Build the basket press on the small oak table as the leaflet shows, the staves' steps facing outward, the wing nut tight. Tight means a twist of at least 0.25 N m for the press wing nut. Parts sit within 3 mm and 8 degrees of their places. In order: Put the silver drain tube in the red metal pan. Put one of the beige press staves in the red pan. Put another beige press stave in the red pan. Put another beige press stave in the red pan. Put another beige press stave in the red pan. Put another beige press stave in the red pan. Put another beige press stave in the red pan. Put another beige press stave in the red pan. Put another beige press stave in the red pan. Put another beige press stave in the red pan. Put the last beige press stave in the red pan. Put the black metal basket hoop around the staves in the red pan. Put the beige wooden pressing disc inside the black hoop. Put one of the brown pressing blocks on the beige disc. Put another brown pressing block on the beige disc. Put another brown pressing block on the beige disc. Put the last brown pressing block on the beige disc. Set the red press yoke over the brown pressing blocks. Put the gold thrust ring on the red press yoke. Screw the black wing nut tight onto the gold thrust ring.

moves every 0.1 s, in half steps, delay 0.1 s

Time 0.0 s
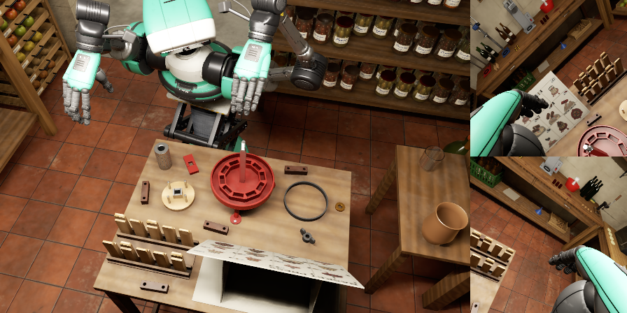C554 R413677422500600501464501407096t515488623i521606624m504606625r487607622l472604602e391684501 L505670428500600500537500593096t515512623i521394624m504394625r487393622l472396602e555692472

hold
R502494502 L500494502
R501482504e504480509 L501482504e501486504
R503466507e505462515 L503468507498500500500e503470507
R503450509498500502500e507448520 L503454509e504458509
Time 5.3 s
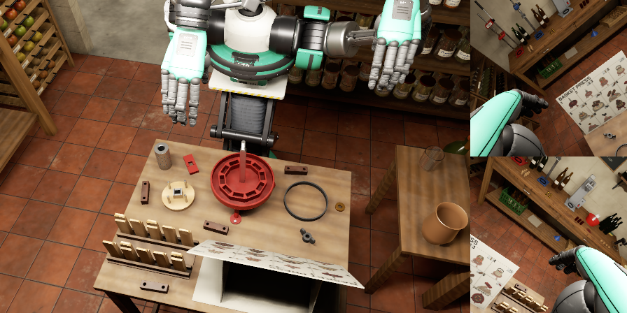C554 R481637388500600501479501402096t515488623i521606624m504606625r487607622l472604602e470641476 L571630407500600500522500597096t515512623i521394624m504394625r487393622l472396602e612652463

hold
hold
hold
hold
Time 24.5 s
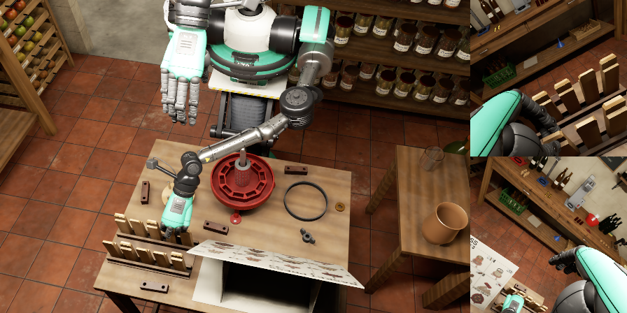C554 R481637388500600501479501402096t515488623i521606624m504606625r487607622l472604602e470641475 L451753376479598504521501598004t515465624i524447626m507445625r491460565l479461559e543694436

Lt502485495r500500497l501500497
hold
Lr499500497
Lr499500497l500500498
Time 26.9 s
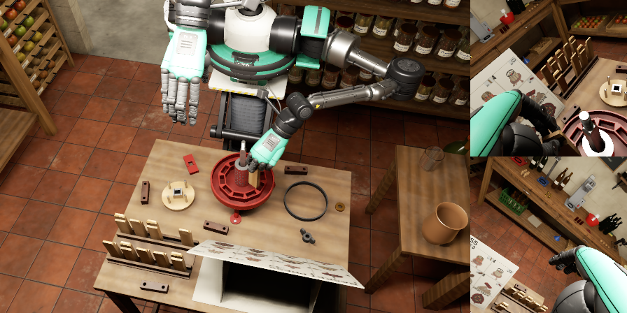C554 R481637388500600501479501402096t515488623i521606624m504606625r487607622l472604602e470641475 L515725414484598512565501576003t515464624i524447626m506445625r490458556l478459551e618684454

L517512599502520500500
L494514578502516498500
L487518550502510498500
L488512522502506498500
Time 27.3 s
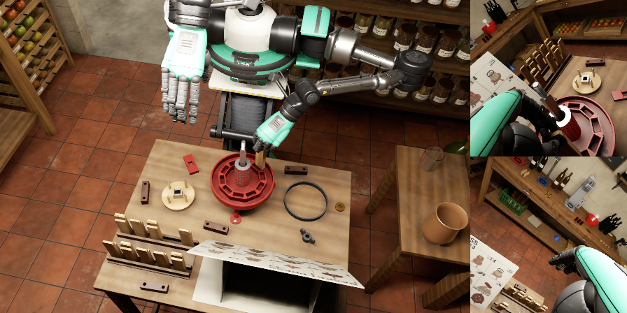C554 R481637389500600501479501402096t515488623i521606624m504606625r487607622l472604602e470641475 L519727432486598514574501567003t515464624i524447626m506445625r490458556l478459551e626685464

L495504507
hold
hold
hold
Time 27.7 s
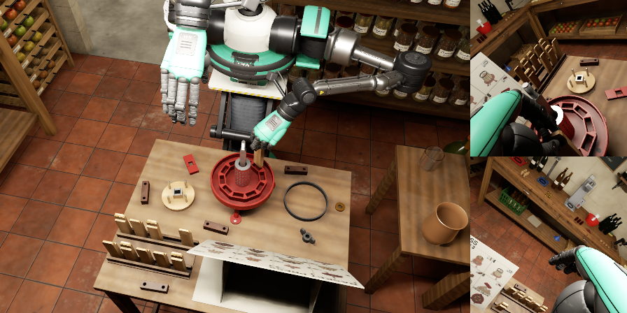C554 R481637388500600501479501402096t515488623i521606624m504606625r487607622l472604602e470641475 L518728433487598515575500566003t515464624i524447626m506445625r490458556l478459551e626685464

L500502502500496502500
L498506500498494502500i498509497m500506498r499499500l500499500
L498508500498492502500
L498508502498494502500
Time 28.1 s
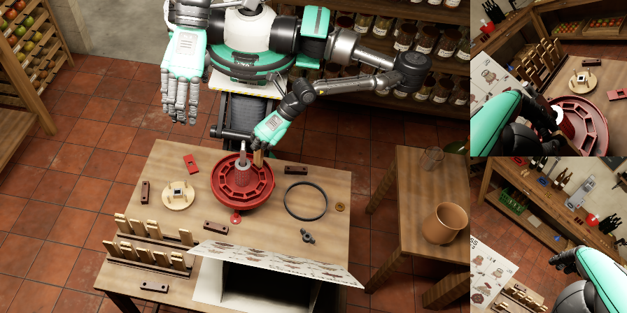C554 R481637388500600501479501402096t515488623i521606624m504606625r487607622l472604602e470641475 L518729433485598514573501568003t515464624i524447626m506445625r490457556l478458551e626686464

L500508502498496502500
L500510500
L500510500
L500512500
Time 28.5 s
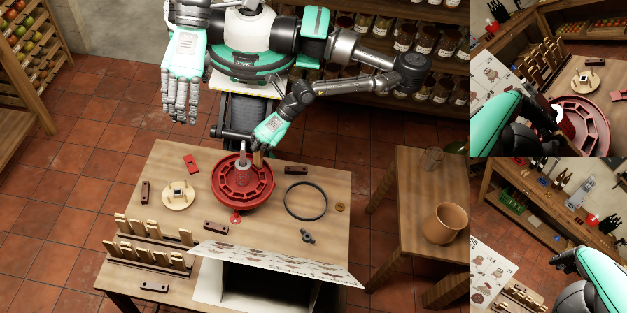C554 R481637388500600501479501402096t515488623i521606624m504606625r487607622l472604602e470641475 L517731433484598512571503570003t515464624i524447626m507445625r489457556l478458551e626686464

L500498500
Lt503486496i497509496m499507497
hold
hold
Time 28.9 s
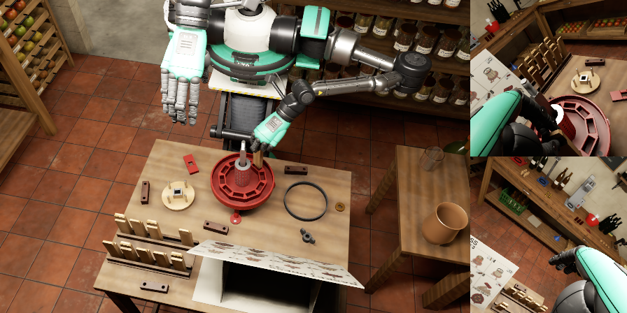C554 R481637388500600501479501402096t515488623i521606624m504606625r487607622l472604602e470641475 L517731433484598512571503570003t515464624i524447626m507445626r489457556l478458551e626686464

hold
hold
L500494502
L500490500
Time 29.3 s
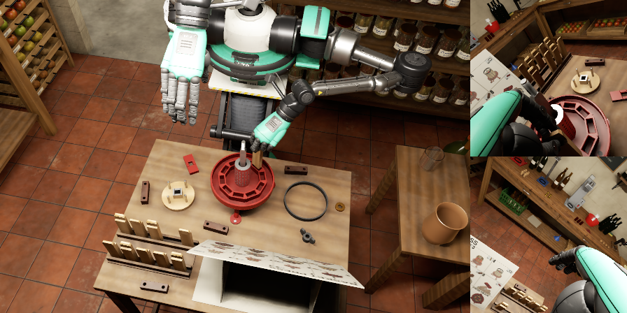C554 R481637388500600501479501402096t515488623i521606624m504606625r487607622l472604602e470641475 L517731433484598512571503570003t515464624i524447626m506446625r489457556l478458551e626686464

L500490500
hold
hold
hold
L500502500500498500500
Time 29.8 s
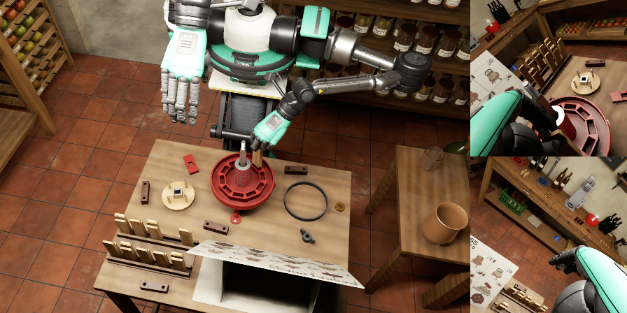C554 R481637388500600501479501402096t515488623i521606624m504606625r487607622l472604602e470641475 L517729433484598512571503570003t515464624i524447626m506446625r489457556l478458551e626686464

L500506500498496500500
L500508500
L500508500498498498500
L500508498496498497500
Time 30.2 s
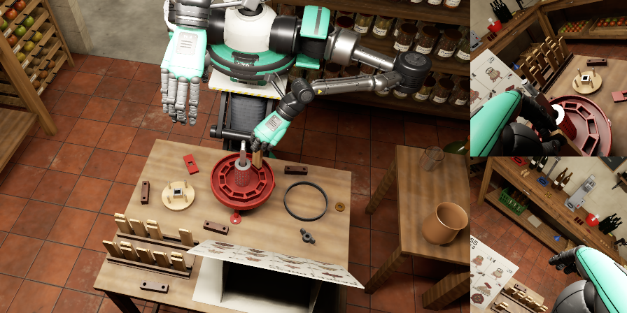C554 R481637388500600501479501402096t515488623i521606624m504606625r487607622l472604602e470641475 L517730433484598511570503571003t515464624i524447626m506446625r489457556l478458551e626686464

L500510498498498500500
L502510500
L502510500
L500510500
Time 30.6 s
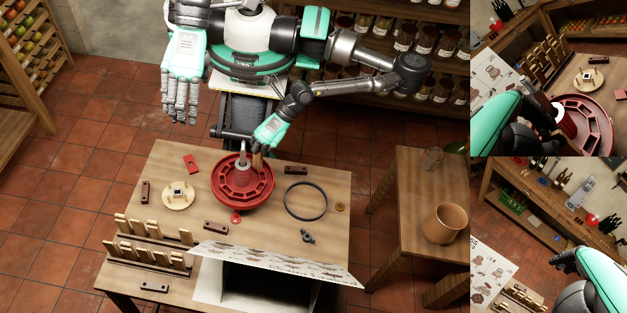C554 R481637388500600501479501402096t515488623i521606624m504606625r487607622l472604602e470641475 L517733433485598510569503572003t515464624i524447626m506446625r489457556l478458551e626687464

L500512500
L500512500
L500510502
L500510500
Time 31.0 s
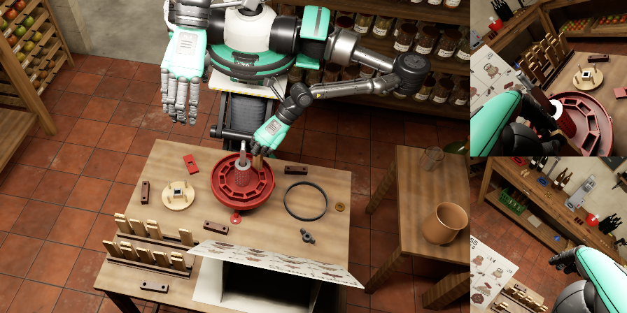C554 R481637388500600501479501402096t515488623i521606624m504606625r487607622l472604602e470641475 L517735433485598510569503572003t515464624i524447626m506446625r489457556l478458551e626688464

L500510500
L500510500
L500510500
L500508502
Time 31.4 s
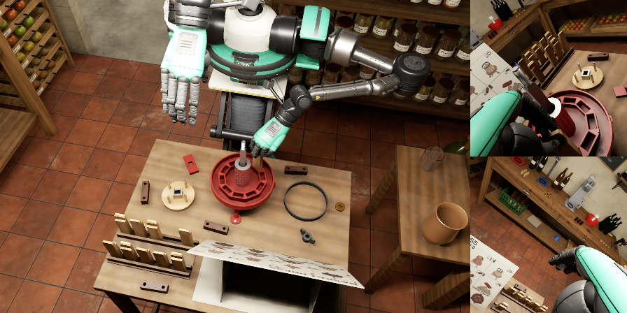C554 R481637388500600501479501402096t515488623i521606624m504606625r487607622l472604602e470641475 L517737433485598510569504572003t515464624i524447626m506446625r489457556l478458551e626688464

L500498500
hold
hold
hold
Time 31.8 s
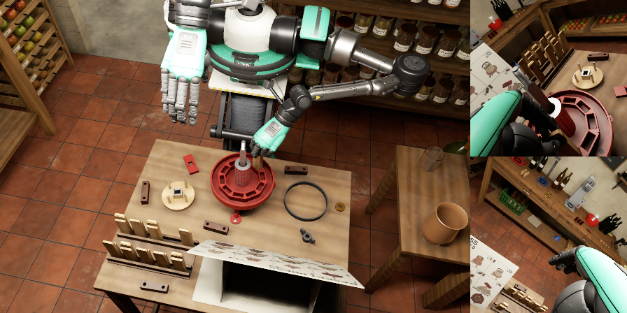C554 R481637388500600501479501402096t515488623i521606624m504606625r487607622l472604602e470641475 L517737433485598510569503572003t515465624i524447625m506446625r489457556l478458551e626688464

hold
hold
L500498502t501492497i499504498m500504498
Lt500499500i500501500m500501500
L500498500t500501500i500499500m500499500
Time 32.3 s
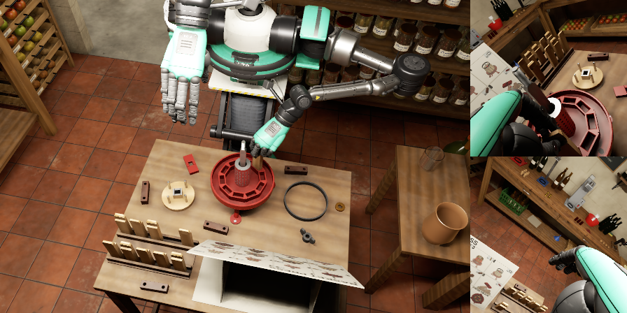C554 R481637388500600501479501402096t515488623i521606624m504606625r487607622l472604602e470641475 L517737433485598510569503572004t515465624i524447625m506446625r489457556l478458551e626688464

L500494500t500501500i500498500m500498500
L502482498t500502500i500498500m500497500
L509468496t500502500i500497500m500497500
L530462483499500496500t500507500i500490500m500491500r500501502l500501501
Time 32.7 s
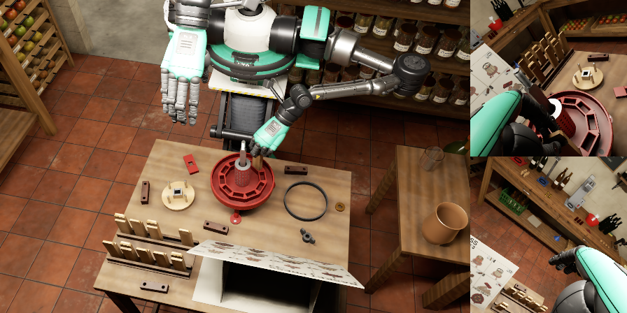C554 R481637388500600501479501402096t515488623i521606624m504606625r487607622l472604602e470641475 L517735433485598510569504572008t515467625i524445626m506444626r489457556l478458551e626688464

L552460469495500493500t500507500i500489500m500490500r500500504l501502505
L571460454494500491500t500504500r500501504l500501503
L583462444492500490500r501503505l501502505
L591464437492500488500r501503504l500500503
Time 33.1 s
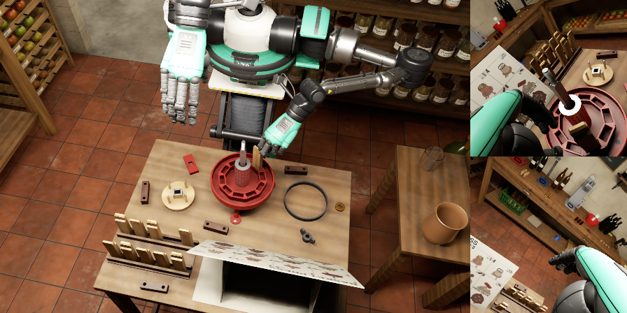C554 R481637388500600501479501402096t515488623i521606624m504606625r487607622l472604602e470641475 L527727427489599507569503572025t515474625i524434626m506434626r490458559l478460554e630687471

L593466436492500488500r500502504
L588466439494500489500r500500502l500500502
L579470443494500491500r500500502
L561478456495500493500
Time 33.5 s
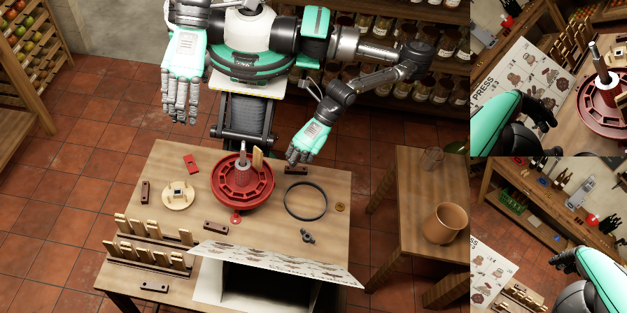C554 R481637388500600501479501402096t515488623i521606624m504606625r487607622l472604602e470641475 L547720413496600502570502572026t515473625i524433626m506433626r490461564l478460557e634687479

L540486473497500495500r500500502l501500501
L521492487r500499501
hold
Ll500501501
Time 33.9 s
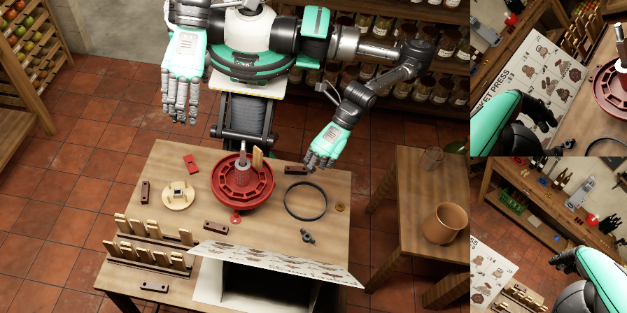C554 R481637388500600501479501402096t515488623i521606624m504606625r487607622l472604602e470641475 L556717407499600499570501572026t515473625i524433626m506433626r490460566l479460559e635687480

hold
hold
R502500498
R507502493497498495500
R517504485496498489500e489504496
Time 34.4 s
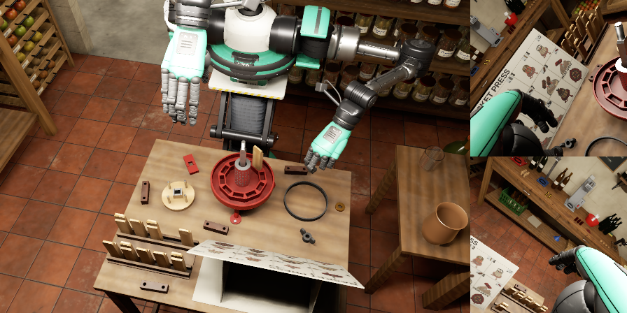C554 R482637388500600501479501402096t515488623i521606624m504606625r487607622l472604602e470641475 L556716407500600499570501572026t515473625i524433626m506433626r490460566l478461560e635687480

R527506476493496480500e479504494
R536508472491496474500
R545510467490496468500
R555508467491494460500
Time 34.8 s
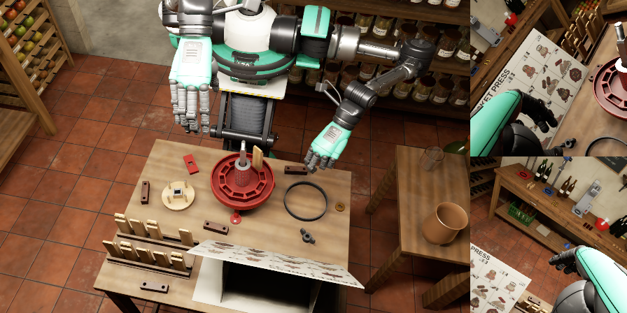C554 R488639383515599496481499402096t515488623i521606624m504606625r487607622l472604602e465642474 L556717407499600499570501572026t515473625i524433626m506433626r490460566l478461560e635687480

R567504469491494450500e468512488
R576500473492494442500e453514489
R579494482498496433500e447520488
R578482494504496421500e440524485
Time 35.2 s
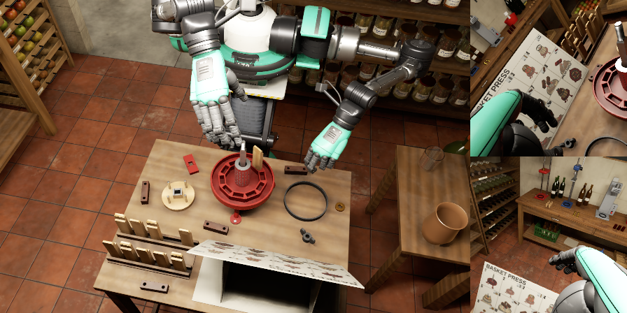C554 R504639377549587492485500401096t515488623i521606624m504606625r487607622l472604602e458645471 L556717407499600499570501572026t515473625i524433626m506433626r490460566l478461560e635687480

R576472506510496412500e431528487
R568460516517496406500e428532491
R556450528527496399500e428534491
R538438539537496395500e425540497
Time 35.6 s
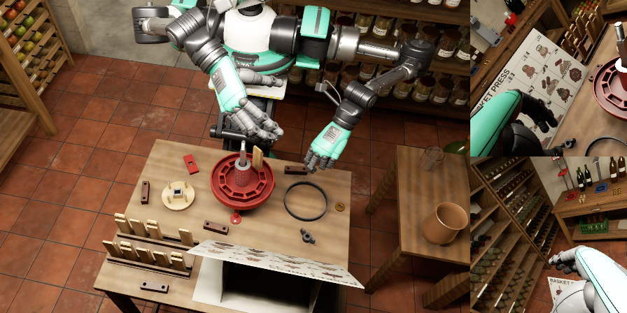C554 R521631379591542500492517402096t515488623i521606624m504606625r487607622l472604602e446650469 L556717407499600499570501572026t515473625i524433626m506433626r490460566l478461560e635687480

R514434545548494391500e425544499
R491430549559490387500e424550504
R473426550572486381500e430550507
R459426547588480376500e439546509
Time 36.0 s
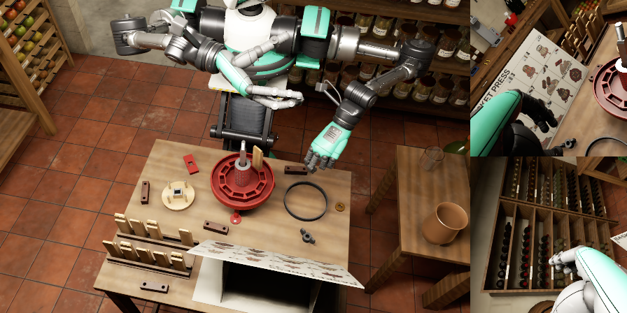C554 R524614388593464504522547415096t515488623i521606624m504606625r487607622l472604602e431658469 L556716407499600499570501572026t515473625i524433626m506433626r490460566l478461560e635687480

R448438539598476374500 L500500500
R439462523606472377500
R436490505609470384500
R441510487610472390500
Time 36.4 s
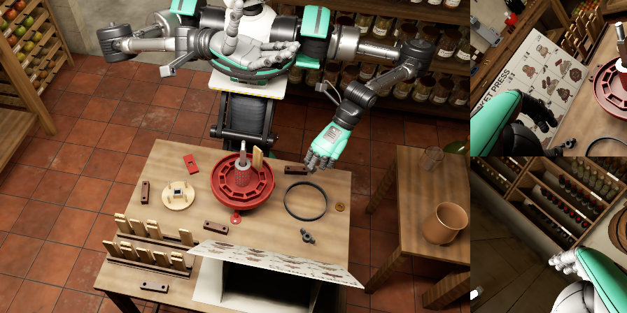C554 R510601392535413465580547462096t515488623i521606624m504606625r487607622l472604602e420666471 L556717407499600499570501572026t515473625i524433626m506433626r490460566l478461560e635687480

R445534476606478399500
R430560459603490405500
R393588438601508413500
R358610431598522418500e464506528
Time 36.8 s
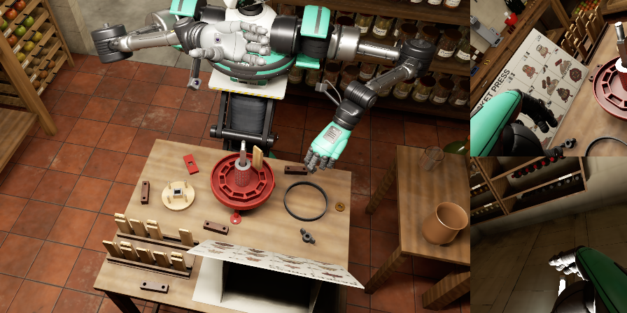C554 R495612384489455411599495490096t515488623i521606624m504606625r487607622l472604602e415669474 L556717407499600499570501572026t515473625i524433626m506433626r490460566l478461560e635687480

R346626443594530422500e461504534
R355634470589532425500e461508536
R377634496584532430500e465508534
R397628518579532437500e470508531
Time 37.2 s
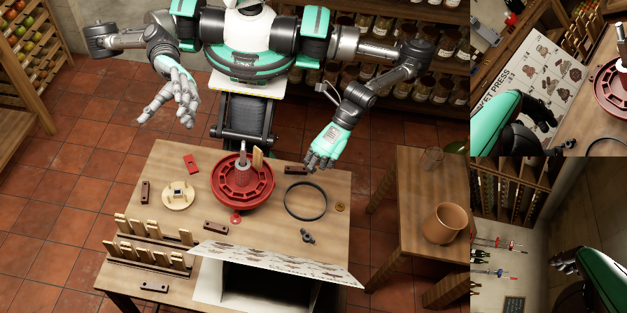C554 R463642374465532412580461455096t515488623i521606624m504606625r487607622l472604602e407670480 L556717407500600499570501572026t515473625i524433626m506433626r490460566l478461560e635687480

R414616535574532442500e475506528
R430604548569532447500e477508526
R445592557564530453500e479506527
R457578559557526457500e482508523
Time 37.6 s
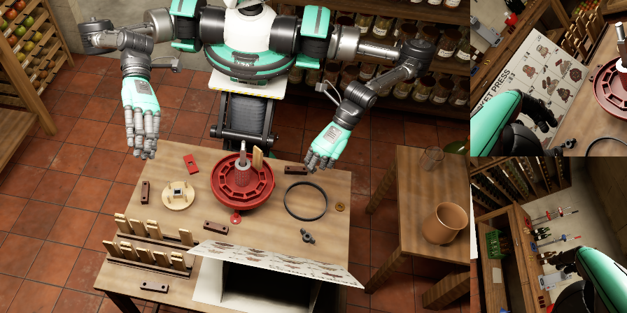C554 R447668383473582449550467420096t515488623i521606624m504606625r487607622l472604602e401672486 L556717407499600499570501572026t515473625i524433626m506433626r490460566l478461560e635687480

R463562556549522464500e484504523
R470552553544520469500
R471538546539518477500
R475526538530514481500
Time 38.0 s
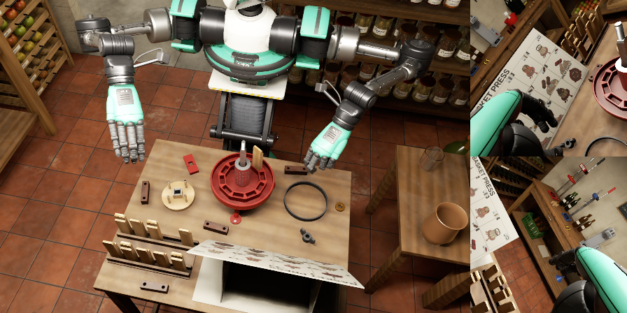C554 R440681396491598484530487405096t515488623i521606624m504606625r487607622l472604602e397674491 L556717407499600499570501572026t515473625i524433626m506433626r490460566l478461560e635687480

R477520528523510486500
R482512519516508489500
R490506510509504494500
R497502504
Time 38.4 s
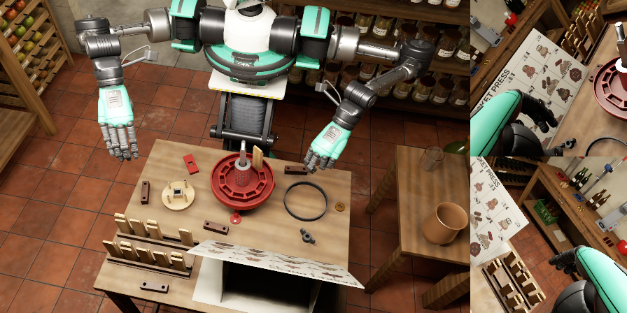C554 R436685402500600499522499402096t515488623i521606624m504606625r487607622l472604602e396675493 L556717407500600499570501572026t515473625i524433626m506433626r490460566l478461560e635687480

hold
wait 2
Rr500498500
Ri501500500m501500500r500475500l501490505
Ri502500500m502500500r501445484l504460505
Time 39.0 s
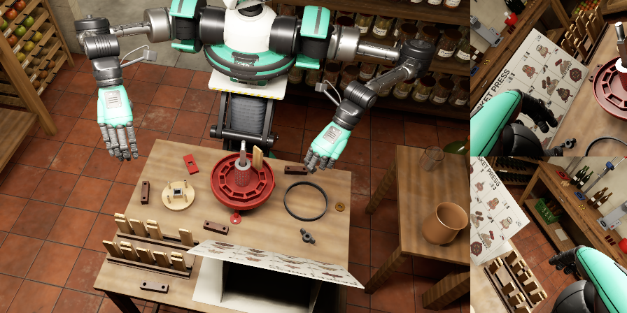C554 R436685403500600500522500402096t515488623i521606624m504606625r488605622l472604602e396675493 L556717407500600499570501572026t515473625i524433626m506433626r490460566l478461560e635687480

Ri502500500r502440459l507438484
Rr502461446l506447457
Rl503474456
Ri501500500l500497472
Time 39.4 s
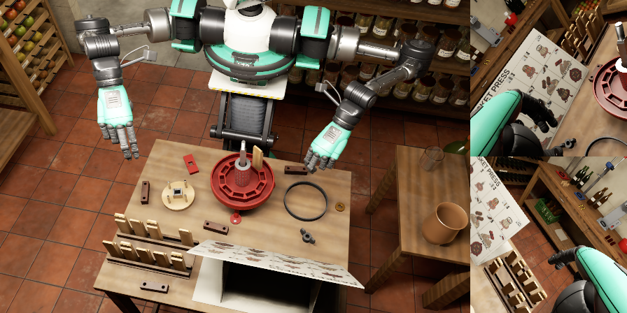C554 R436685403500600500522500402096t515488623i523606624m506606625r489540575l479538577e396675493 L556717407500600499570501572026t515473625i524433626m506433626r490460566l478461560e635687480

Rl500501493
R500504498500502500500t500503501i500494501m500497500l501501496e499494504
R502524490500506500500t500509501i500488501m500491500
R502548480500512500500t500511501i500486501m500488500
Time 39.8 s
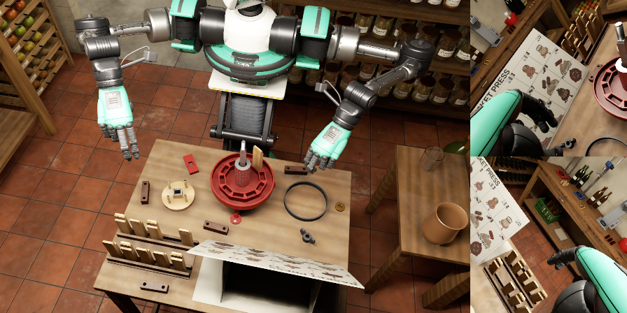C554 R436686402500600500521500402096t515489623i524602625m506605625r490540567l479539561e395675494 L556717407500600499570501572026t515473625i524433626m506433626r490460566l478461560e635687480

R504584466500518498500t500512500i500488500m500488500l500500499
R508608455500524500500t500511500i500489500m500488500
R509624451500528500500t500512500i500489500m500488500
R509624449500528500500t500514500i500488500m500488500e513532474
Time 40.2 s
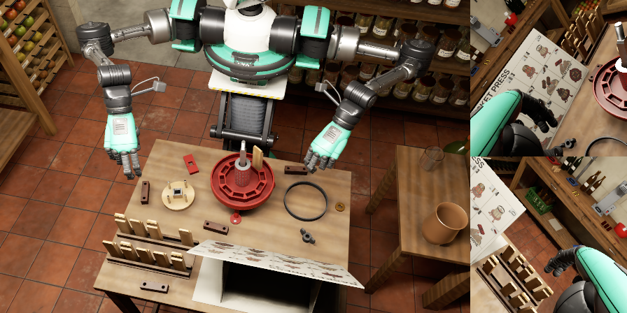C554 R437704395500600501507501400068t515504624i524585626m506589625r490540567l479539560e396680492 L556717407500600499570501572026t515473625i524433626m506433626r490460566l478461560e635687480

R509626451500528500500t500512500i500488500m500488500e518534469
R509626453500526500500t500511500i500488500m500488500e523536465
R508626457500524500500t500510500i500494500m500488500e524540468
R507616461498522500500t500509500i500495500m500495500e526538468
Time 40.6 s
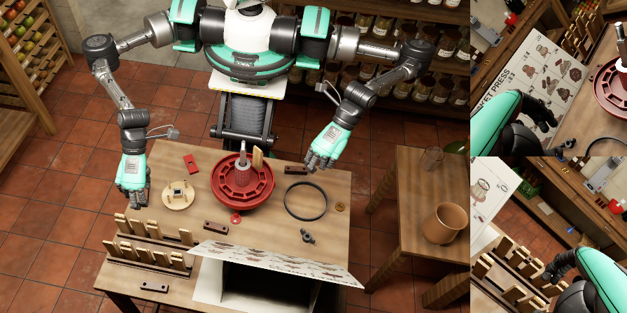C554 R439731385500600502488502401038t515519624i524571626m506574625r490540567l478539560e400687485 L556717407500600499570501572026t515473625i524433626m506433626r490460566l478461560e635687480

R505590474498516500500t500503500m501495500
R503560486t500503500
R499528496t500502499i500497499m500497499r500500499
Rt500509498i500495499m500495499r500500497l501500498
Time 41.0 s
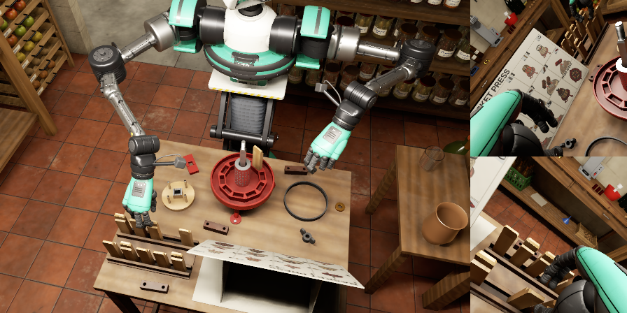C554 R440748380501600501479501402028t515525624i524567626m507568625r490540567l478539560e404694480 L556717406500600499570501572026t515473625i524433626m506433626r490460566l478461560e635687480

Rt500501500i500499500m500499500r500500499l501500500
R500498500500502500500t500504500i500498500m500498500r500500499l500500499
Rt500497501i500503500m500502500r500500501l500500501
Ri500502500m500502500
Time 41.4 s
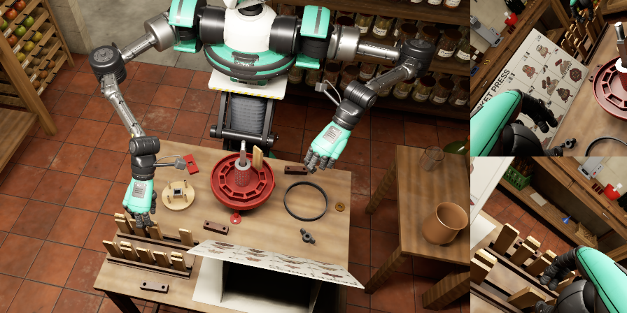C554 R439748380501600501478501402020t515529624i524564625m506565625r490540565l479539559e404694480 L556717407500600499570501572026t515473625i524433626m506433626r490460566l478461560e635687480

hold
Rt500500501
R500508500t500505500i500496500m500496500
R503522496500498502500
R503532496t500506499i500496500m500496500
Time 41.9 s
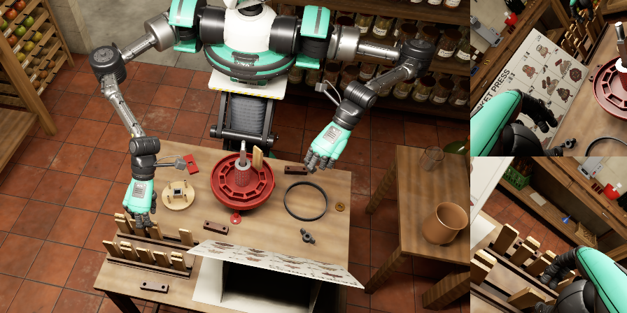C554 R439749380501600501478501402023t515528625i524566625m507566625r490540566l479539559e404694480 L556717407500600499570501572026t515473625i524433626m506433626r490460566l478461560e635687480

R503532496t500504500i500496500m500496500
R500522498t500503500i500496500m500496500
Rt500503500i500496500m500496500
Rt500504500i500496500m500496500
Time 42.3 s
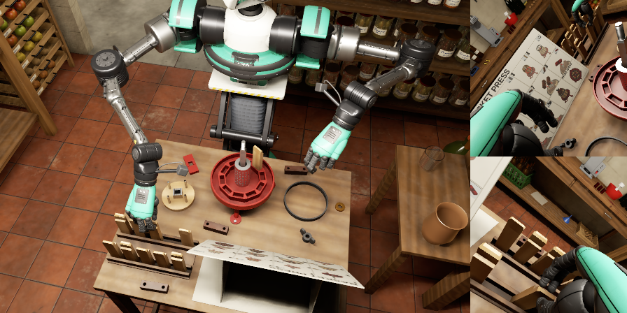C554 R440755380500600501479501402011t515534624i524560625m507561625r490540566l479539559e405697479 L556717407500600499570501572026t515473625i524433626m506433626r490460566l478461560e635687480

Ri500496500m500496500
Rt500504500i500495500m500495500
Rt500501500i500499500m499500500
Rt500507498i499498499m499498499r500500499l500500499
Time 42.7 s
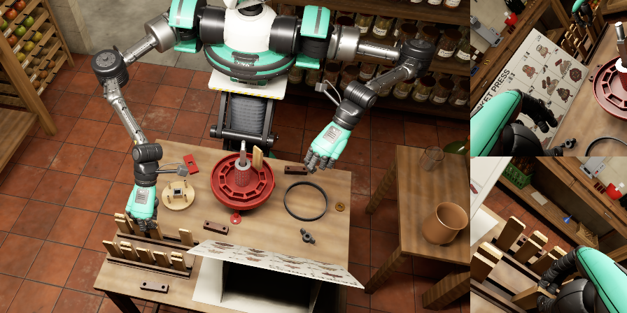C554 R440755380500600501479501402005t515536625i524557626m507557625r490540566l479539559e405697479 L556717407500600499570501572026t515473625i524433626m506433626r490460566l478461560e635687480

Rt501513495i499496498m499496497r500500497l501500497
Rt501516494i498493497m500494497
Rt502514495r500500497l501501497
Rt501514495i498492497m500493497r500500497l501501497
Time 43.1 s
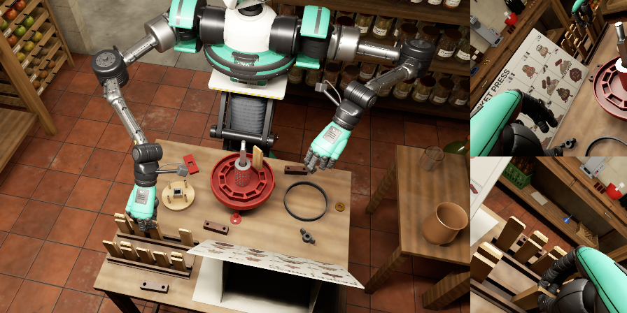C554 R440755380500600501479501402003t515538624i524557625m506557625r490540563l479539557e405697479 L556717407500600499570501572026t515473625i524433626m506433626r490460566l478461560e635687480

R500490500
R500478500r500500497l500500498
R500462500r500501497l500500498
R502450500
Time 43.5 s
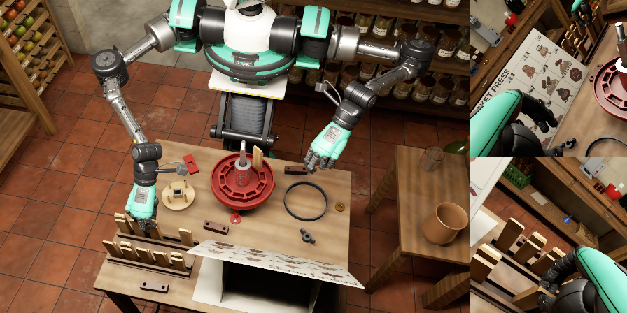C554 R440753380500600501479501402003t515538624i523556625m506557625r490540560l479540554e405696479 L556717407500600499570501572026t515473625i524433626m506433626r490460566l478461560e635687480

R521444510500488498500r500501498l500501498e493474505
R548448525500468498500
R581454535500452500500
R605456539500442500500r500501499l500501499
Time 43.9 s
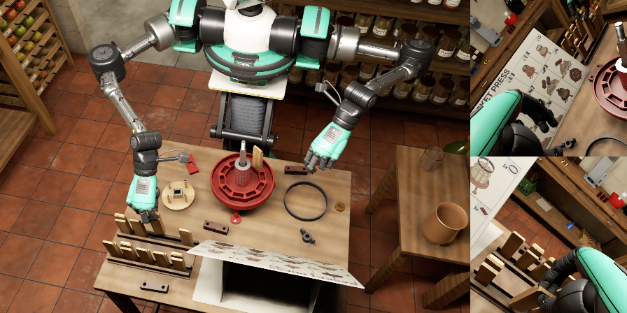C554 R445743382501600501489501401003t515538624i523556625m506557625r490541558l478541552e404692480 L556717407500600499570501572026t515473625i524433626m506433626r490460566l478461560e635687480

R614456541500438500500
R612460543500436500500e510488490
R608466544500434500500r500501499e515490484
R603470547500434498500e520494479
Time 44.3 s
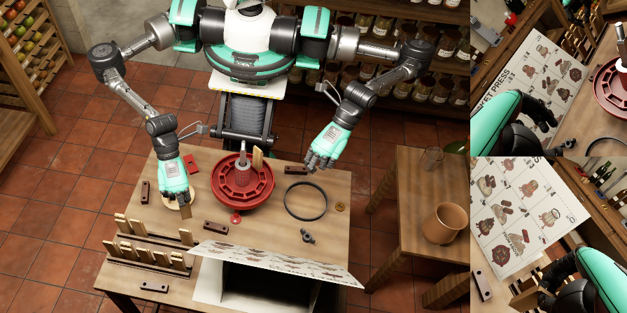C554 R467734390500600500532501405003t515538624i523556625m506557625r490542557l478542551e405690479 L556717407499600499570501572026t515473625i524433626m506433626r490460566l478461560e635687480

R605474548500434498500
R606476546500434498500
R607482546502434500500
R610486544502436500500
